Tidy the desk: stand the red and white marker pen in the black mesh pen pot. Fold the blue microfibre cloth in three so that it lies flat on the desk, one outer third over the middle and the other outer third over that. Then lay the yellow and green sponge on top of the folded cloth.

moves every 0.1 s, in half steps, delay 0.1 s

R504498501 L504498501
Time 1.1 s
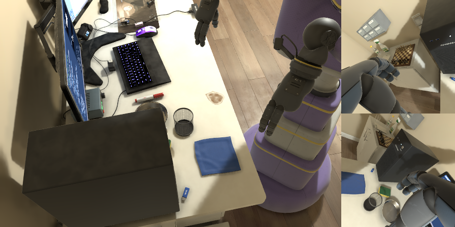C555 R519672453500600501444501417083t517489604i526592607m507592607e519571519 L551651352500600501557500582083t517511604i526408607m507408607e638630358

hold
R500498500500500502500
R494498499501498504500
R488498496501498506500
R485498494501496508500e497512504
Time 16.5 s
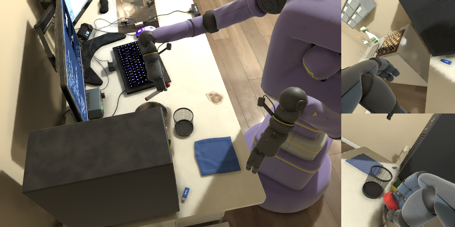C555 R475738450521596484499484401012t517526606i526554606m507554606e529705509 L552706353500600501557499582083t517511604i526408607m507408607e631700368

R522456469496522469500
R522456471496522471500
R524458471496522471500
R524458471496522469500t501524490i500484493
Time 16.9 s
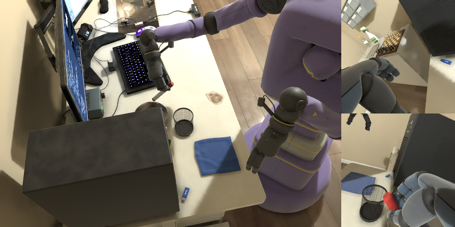C555 R479729443538589476479483404012t517526606i526554606m507554606e529706508 L552706353500600501557499582083t517511604i526408607m507408607e631700368

R524458471496522469500
R524458469496524469500
R525462467496524469500
R527464465496522471500
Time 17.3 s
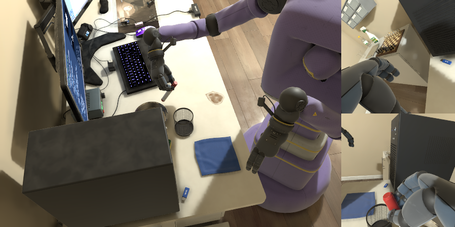C555 R485720436553577465459488410012t517527605i526554606m507554606e531708507 L552706353500600501557499582083t517511604i526408607m507408607e631700368

R534476458496520473500
R539486451498520473500
R542496445497518475500
R542500445497516479500
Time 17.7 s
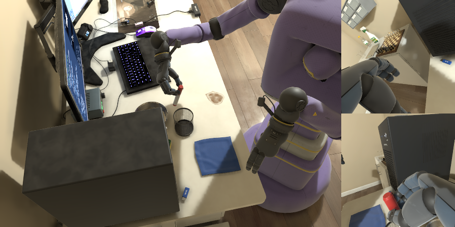C555 R492716426562565455444496417012t517527605i526554606m507554606e534711506 L552706353500600501557499582083t517511604i526408607m507408607e631700368

R534500456498512484500
R524498473499508490500
R512498487499504496500
Rt500524491
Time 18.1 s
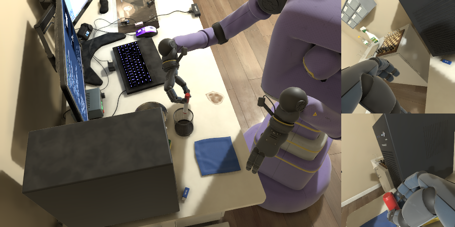C555 R498716417564557449437501422012t517527605i526554606m507554606e538715503 L552706353500600501557499582083t517511604i526408607m507408607e631700368

hold
hold
hold
hold
